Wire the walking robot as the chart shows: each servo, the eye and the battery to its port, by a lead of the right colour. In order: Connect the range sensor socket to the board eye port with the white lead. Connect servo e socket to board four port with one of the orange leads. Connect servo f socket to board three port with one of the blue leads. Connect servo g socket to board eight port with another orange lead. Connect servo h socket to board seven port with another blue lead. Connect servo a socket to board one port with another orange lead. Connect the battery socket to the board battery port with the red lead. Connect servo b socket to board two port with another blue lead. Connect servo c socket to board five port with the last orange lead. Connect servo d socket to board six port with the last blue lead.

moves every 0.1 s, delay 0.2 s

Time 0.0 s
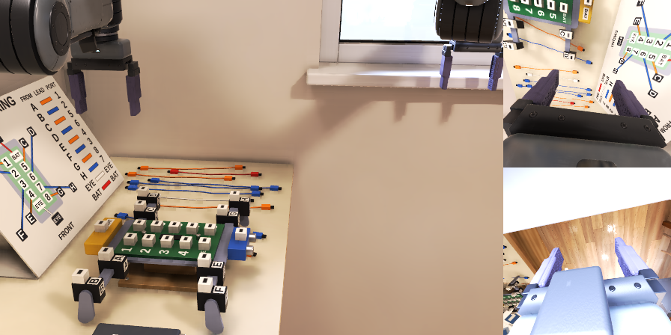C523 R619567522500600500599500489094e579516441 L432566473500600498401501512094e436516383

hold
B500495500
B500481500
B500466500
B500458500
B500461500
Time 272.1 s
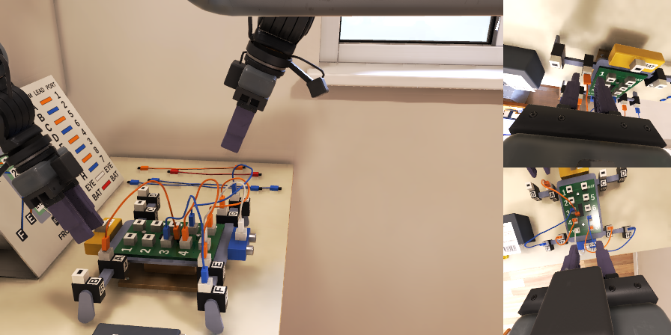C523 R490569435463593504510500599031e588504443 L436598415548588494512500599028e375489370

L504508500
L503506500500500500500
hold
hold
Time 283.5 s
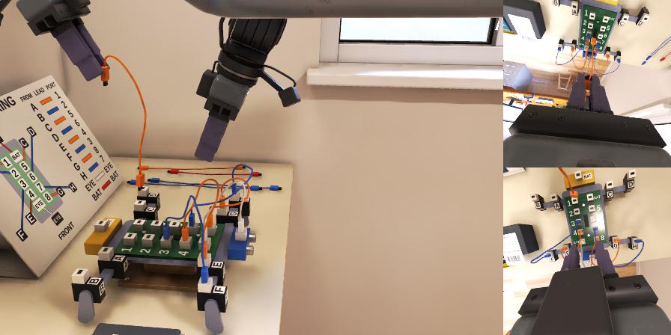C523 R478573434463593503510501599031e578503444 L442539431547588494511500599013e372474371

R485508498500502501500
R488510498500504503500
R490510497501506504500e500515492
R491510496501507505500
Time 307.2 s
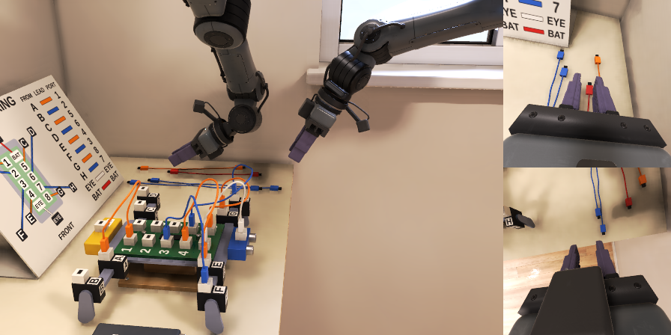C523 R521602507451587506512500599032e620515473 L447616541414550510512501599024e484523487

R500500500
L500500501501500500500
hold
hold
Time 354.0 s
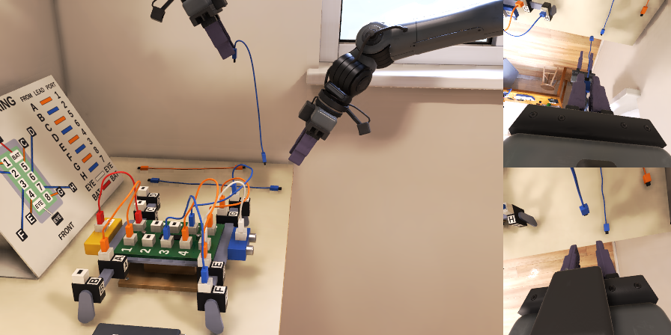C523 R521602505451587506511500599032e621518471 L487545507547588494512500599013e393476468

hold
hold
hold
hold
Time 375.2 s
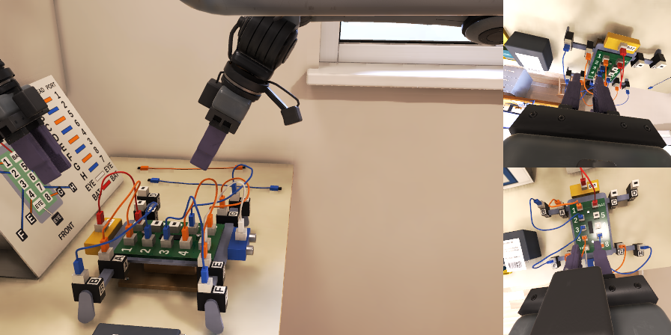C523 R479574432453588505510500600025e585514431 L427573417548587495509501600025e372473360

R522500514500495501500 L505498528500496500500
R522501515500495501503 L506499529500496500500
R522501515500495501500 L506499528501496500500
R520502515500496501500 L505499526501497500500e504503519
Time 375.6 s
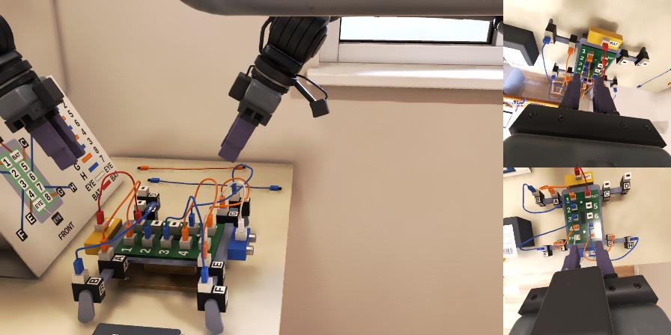C523 R489573437451587502504500600031e596512430 L429573429549587498503501600025e373477368

R514502511500497501500 L504499519500498500500
R508501507500498501500 L502499513
R504501503 L500500505500499501500
L500500501
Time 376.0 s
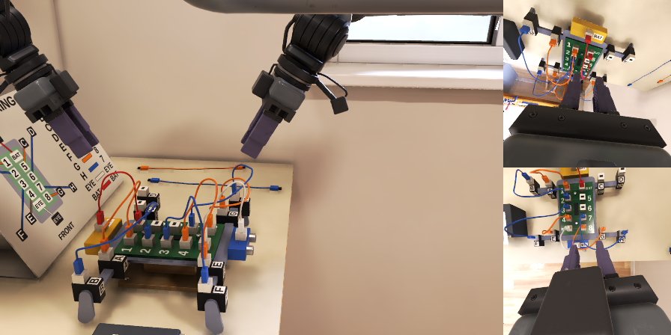C523 R496574443450587499498500600031e604510429 L432572439549587500499500600025e374479376

hold
hold
B501500500
B507499498
B518496494
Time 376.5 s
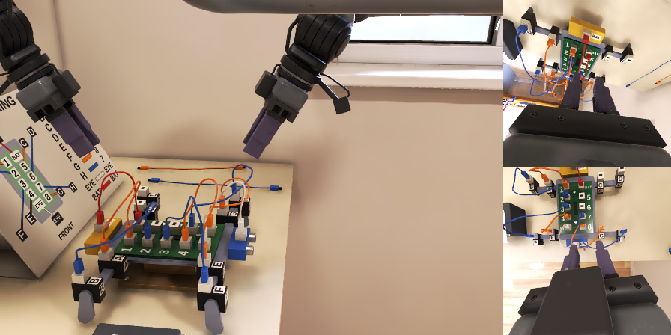C523 R497574443450586499497500600031e605510428 L432572440548588501498500600025e375479377

B530493491
R501499504 B541491487
B550490484
B557488483
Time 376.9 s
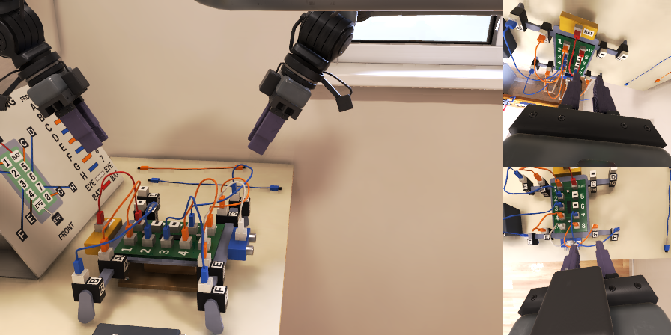C523 R500574450450586500499500600031e608510434 L434572448548588500500500600025e376479386

B561487482
B561487481
B559487481
B555488483
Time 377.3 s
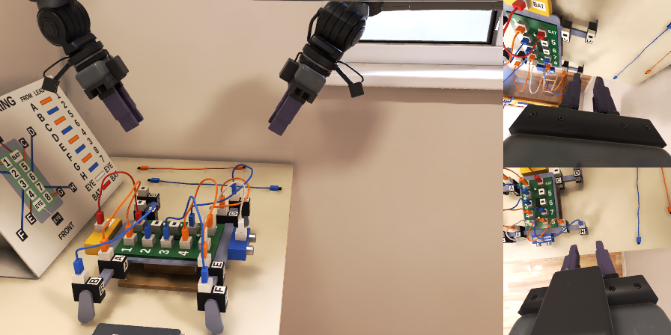C523 R510574476450586502504500600031e617510454 L445572477548588497505500600025e384479418

B548490485
B539492488
B528494491
B516497495
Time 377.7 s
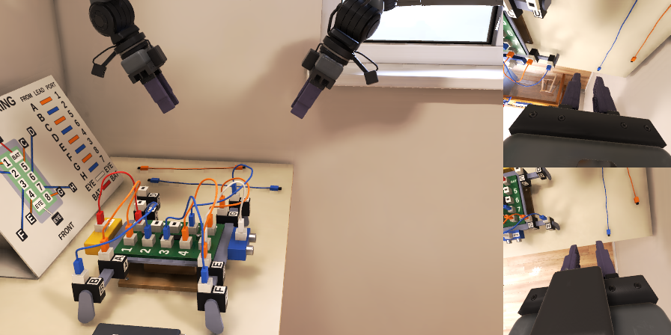C523 R522574501450586505510500600031e627510473 L457572506548588495511500599025e392479449

hold
hold
hold
hold
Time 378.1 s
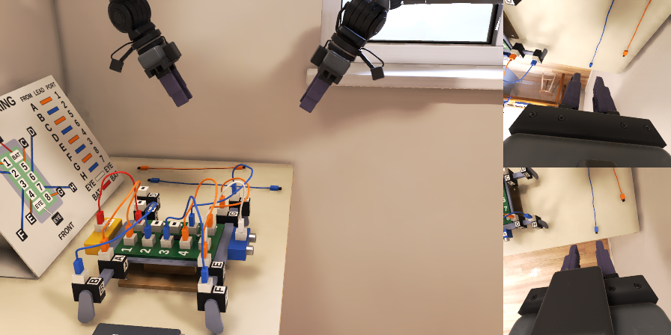C523 R526574510450586506511500599031e631510480 L461572516548588494512500599025e396479460

hold
hold
R500501500 L499504500500500501500
R500502500 L497510500500500503504
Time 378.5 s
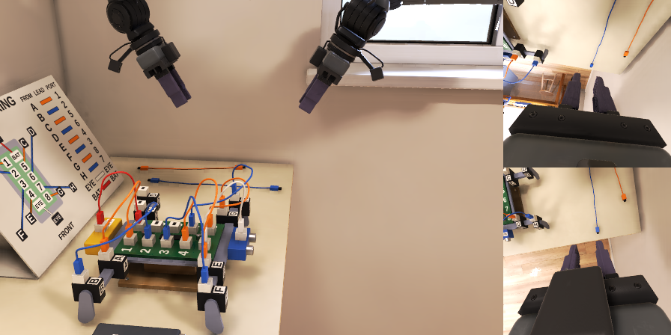C523 R526574509450586506511500599031e631510479 L461572515548588494512500599025e396479460

R499503500 L494519499501500505500
R499504500 L492526499501500507500
R499506499 L490531499501501509500
R499507499 L490533501502501510500
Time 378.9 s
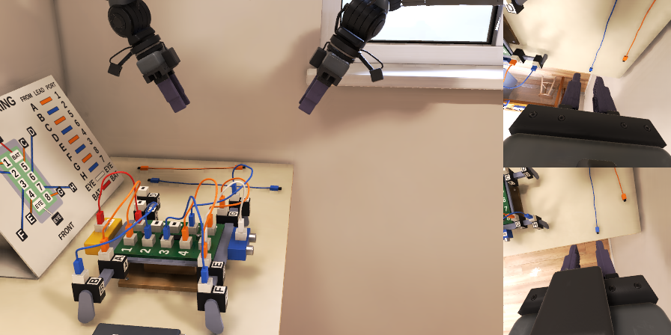C523 R526575509450586506511500599031e631510479 L459577515544590495512500599025e396480461

R499507499 L489532500502500511500
R499506499 L489527501502500511500
R499506500 L489521501502500511500
R498506501 L490517501502500511500
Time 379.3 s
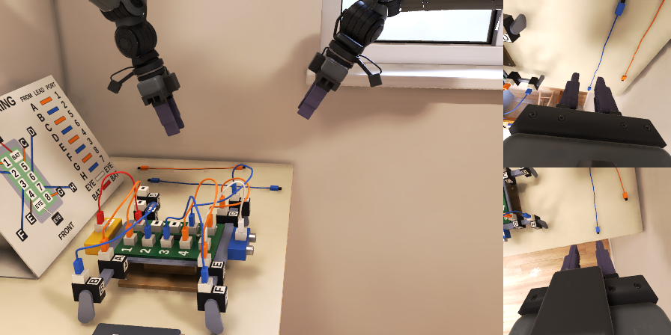C523 R525578509450586506511500599031e630512479 L455591515530595496513500599029e399485465

R498506500 L491514502501501511500
R499506499 L492512503501501511500
R500506500 L492510504502500511500
R500507499 L491509503502500511503
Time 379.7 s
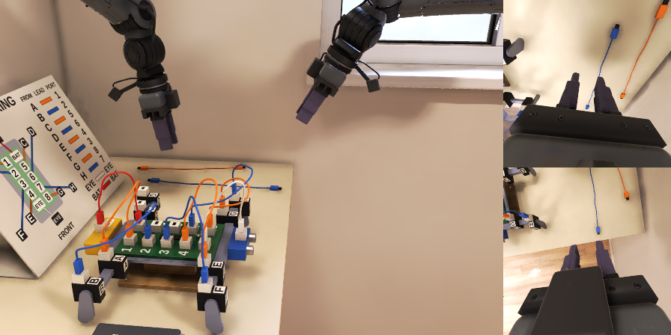C523 R525580509450586506511500599031e629513478 L450599515514599498514500599029e402488469

R499507499 L491508503502500511500
R499507500 L492507504502500511500
R499506500 L493506505502500510500e510503513
R500506500 L493505506501501510495
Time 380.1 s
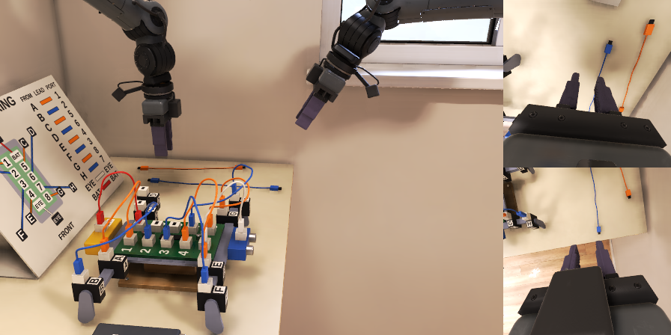C523 R524583508450586506511500599031e629514478 L446603517498600501514500599029e405491473

R499507500 L493505507501501511500
R499507500 L493505507502500511500
R499507499 L493505506502500511500
R498506499 L492505506502500511500
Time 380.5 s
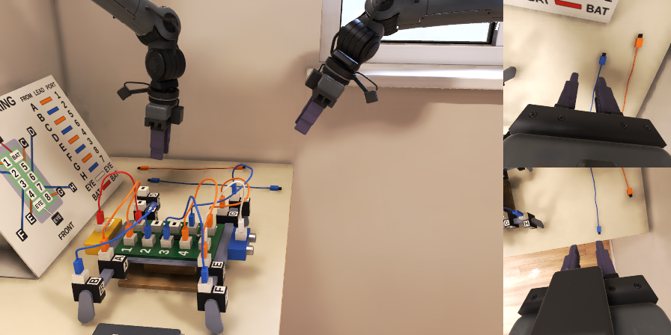C523 R524586508450586506511500599031e628516477 L443606519482598503515500599027e410493478

R498506500 L493506506502500511500
R499507500 L493506506501501511500
R499507500 L493505506501501511500
R499506500 L492505506502500511500
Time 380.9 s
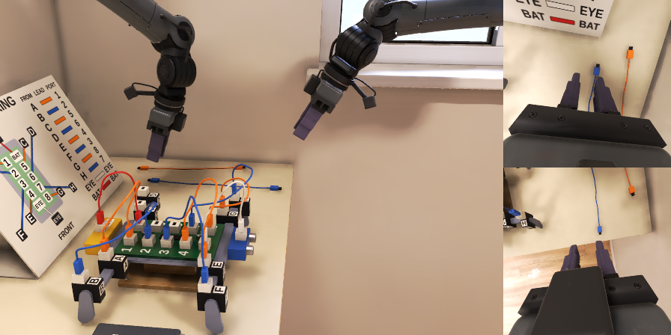C523 R523589508450586506511500599031e627517476 L440608522466594506515499599027e416496483

R499506499 L491505507502500511500
R499507499 L492505507502500511500
R499507499 L493505508502500511500
R498506499 L492505508501501511500
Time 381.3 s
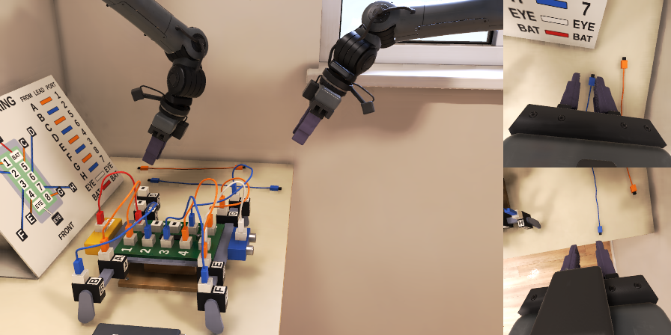C523 R523592508450586506511500599031e626518476 L436611525451587508516500599027e423501488

R498506499 L492504509501501510500
R499507500 L492504510502500510500
R499507500 L492505511502500511500
R499506500 L493505511502500511500
